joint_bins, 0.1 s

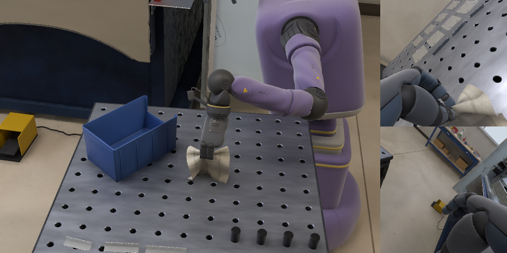R joints 125 3 -68 111 81 -115 103, 412 36 1049, 0 0 -100, 100 0 0, 83, tips 17 -11 104, 26 92 107, 7 92 107. L joints -40 75 78 89 55 -103 67, 344 733 903, 1 -19 -98, 2 -98 19, 0, tips 17 -32 106, 26 -44 107, 7 -44 107. Torso joints 180. Camera 217 1809 1815, 13 -79 -60, -98 -18 2

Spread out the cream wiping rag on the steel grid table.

128 128 128 128 128 128 128 255 128 128 128 128 128 128 128 128 128 128 131 122 113 131 137 121 1 128 128 128 128 128 128 128 128 128 128
